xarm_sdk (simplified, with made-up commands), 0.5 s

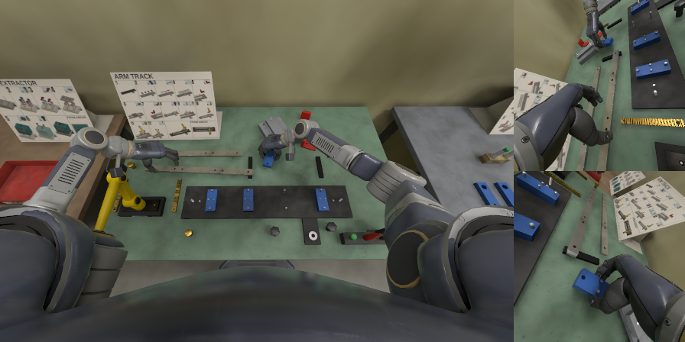R 538 -56 49, 0 0 -100, 31 95 0, 34, tips 15 21 124, 24 70 125, 7 71 125, -10 41 57, -22 40 52. L 444 351 132, 0 0 -100, -50 87 0, 62, tips 15 -8 124, 24 -85 125, 7 -85 125, -10 -40 66, -21 -39 59. Base. Head 0 62. Camera 99 1 745, 47 0 -88, 0 -100 0
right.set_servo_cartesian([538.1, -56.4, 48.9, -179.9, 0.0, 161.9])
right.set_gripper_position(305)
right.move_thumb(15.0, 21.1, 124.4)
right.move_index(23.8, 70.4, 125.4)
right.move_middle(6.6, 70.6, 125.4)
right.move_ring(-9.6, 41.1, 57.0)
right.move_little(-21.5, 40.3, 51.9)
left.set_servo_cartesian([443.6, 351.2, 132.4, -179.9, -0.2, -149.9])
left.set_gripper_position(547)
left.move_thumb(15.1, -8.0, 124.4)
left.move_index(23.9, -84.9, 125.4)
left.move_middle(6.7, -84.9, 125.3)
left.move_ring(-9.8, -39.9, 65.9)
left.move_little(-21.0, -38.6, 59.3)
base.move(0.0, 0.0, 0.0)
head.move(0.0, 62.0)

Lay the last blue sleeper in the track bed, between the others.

right.set_servo_cartesian([462.5, -78.0, 69.1, -179.8, 0.0, 169.1])
right.set_gripper_position(174)
right.move_thumb(16.9, 44.1, 118.4)
right.move_index(22.5, 58.3, 122.6)
right.move_middle(5.4, 58.4, 121.5)
right.move_ring(-10.1, 41.9, 56.2)
right.move_little(-21.3, 40.8, 51.3)
left.set_servo_cartesian([443.2, 351.1, 132.7, -179.9, -0.2, -149.9])
left.set_gripper_position(552)
left.move_thumb(15.1, -8.1, 124.4)
left.move_index(23.9, -85.0, 125.4)
left.move_middle(6.6, -85.0, 125.3)
left.move_ring(-9.9, -40.0, 65.9)
left.move_little(-20.7, -38.6, 59.2)
base.move(-0.1, -0.1, 0.0)
